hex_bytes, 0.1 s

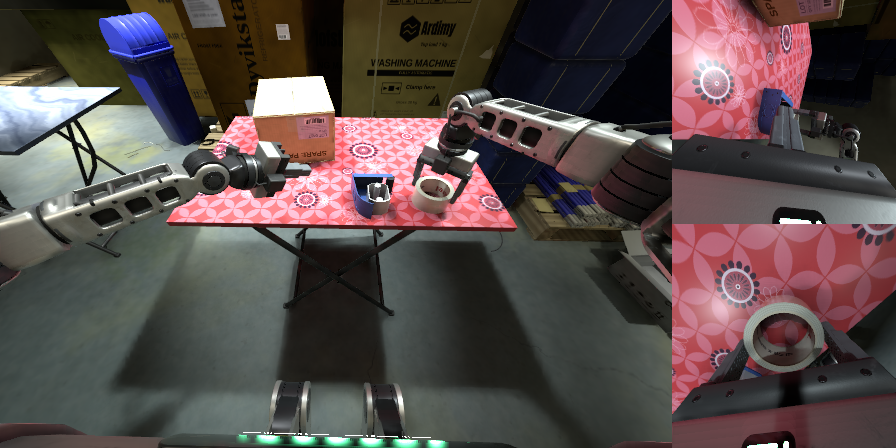R 259 405 466, 0 100 1, 76 0 -65, 97. L -73 328 445, 71 40 58, 47 -88 4, 0. Camera 450, 0 76 65, 100 0 0

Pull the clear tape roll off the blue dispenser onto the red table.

80780581480080080034F800800800800800800FEE
